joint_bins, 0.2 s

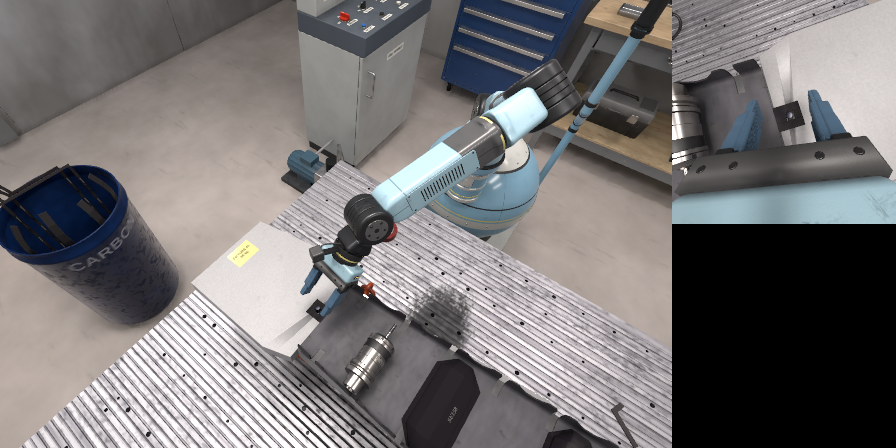R joints -26 45 -46 80 52 30 153, 1054 -27 69, 64 -10 -76, -15 -99 0, 58. Camera 1296 218 836, -46 -36 -81, -62 78 0

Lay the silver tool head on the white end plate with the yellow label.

120 126 122 122 121 137 136 243
